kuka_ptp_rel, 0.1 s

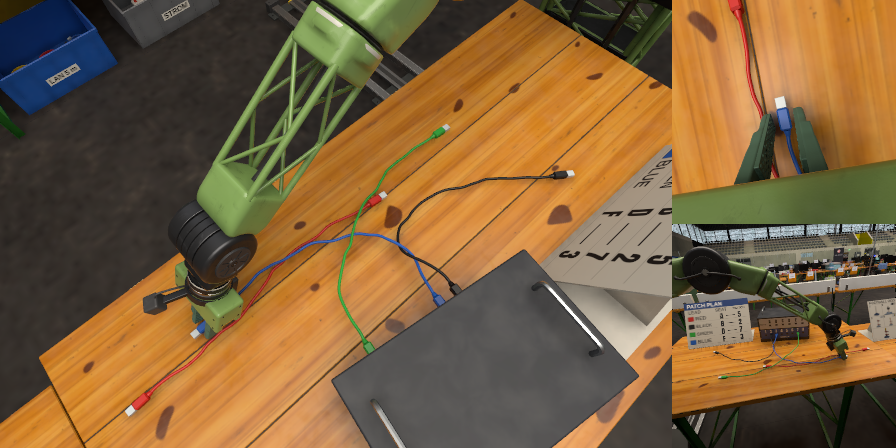R joints -2 78 47 1 30 -2, 1250 40 3, 43 2 -90, 5 -100 0, 25. Torso joints 830. Base. Camera 1148 318 726, -25 -34 -91, -75 66 -4

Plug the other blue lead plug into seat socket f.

GRIP(6.9)
